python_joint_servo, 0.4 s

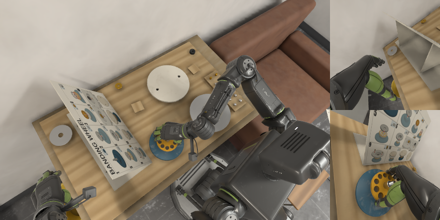R joints 111 4 -90 110 74 -73 78, 358 141 63, 0 1 -100, 82 57 1, 86, tips 16 -1 124, 22 100 126, 4 99 125, -13 94 122, -27 95 107. L joints 121 75 -79 74 90 -94 -4, 449 522 220, 0 -1 -100, -100 9 0, 96, tips 15 12 123, 21 -106 124, 4 -106 125, -13 -107 122, -28 -104 102. Torso joints 259. Base. Camera 252 355 904, 24 -34 -91, -70 -71 8
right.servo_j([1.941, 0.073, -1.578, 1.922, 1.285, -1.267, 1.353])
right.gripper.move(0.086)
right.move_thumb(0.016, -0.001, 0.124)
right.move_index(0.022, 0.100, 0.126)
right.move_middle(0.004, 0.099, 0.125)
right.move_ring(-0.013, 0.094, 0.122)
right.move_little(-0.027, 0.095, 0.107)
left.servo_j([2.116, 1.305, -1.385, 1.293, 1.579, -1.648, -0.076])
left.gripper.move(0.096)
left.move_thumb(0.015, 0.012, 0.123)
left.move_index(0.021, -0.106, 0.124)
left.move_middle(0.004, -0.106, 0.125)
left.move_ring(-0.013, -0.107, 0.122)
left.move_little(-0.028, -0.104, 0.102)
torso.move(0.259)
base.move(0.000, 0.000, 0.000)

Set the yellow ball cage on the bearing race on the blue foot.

right.servo_j([1.941, 0.074, -1.578, 1.922, 1.287, -1.269, 1.351])
right.gripper.move(0.074)
right.move_thumb(0.016, 0.018, 0.125)
right.move_index(0.021, 0.088, 0.127)
right.move_middle(0.004, 0.096, 0.125)
right.move_ring(-0.012, 0.091, 0.122)
right.move_little(-0.028, 0.095, 0.107)
